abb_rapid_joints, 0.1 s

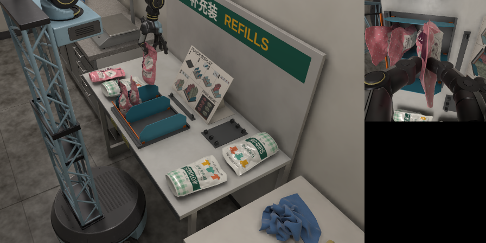R joints -5 49 -1 128 13 13 -5, 480 39 351, -18 2 -98, 98 -6 -18, 1, tips 0 -15 177, 30 95 176, 0 9 180, -30 95 176. Torso joints 988. Camera -361 -1431 1301, 44 61 -66, 81 -59 0
MoveAbsJ [-5.1,49.2,-1.3,128.2,13.0,13.0,-5.1], vmax, fine, tool0;
g_MoveTo 0.7;
Set_thumb [0.0,-14.7,176.8];
Set_index [30.3,94.6,176.2];
Set_middle [0.0,9.3,180.4];
Set_ring [-30.3,94.8,176.3];
Set_torso [988.2];

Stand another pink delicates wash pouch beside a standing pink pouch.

MoveAbsJ [-2.2,49.0,-1.6,130.8,12.4,12.1,-6.3], vmax, fine, tool0;
g_MoveTo 0.0;
Set_thumb [0.0,-2.7,172.1];
Set_index [30.3,94.5,176.3];
Set_middle [0.0,-11.6,170.8];
Set_ring [-30.3,95.3,176.0];
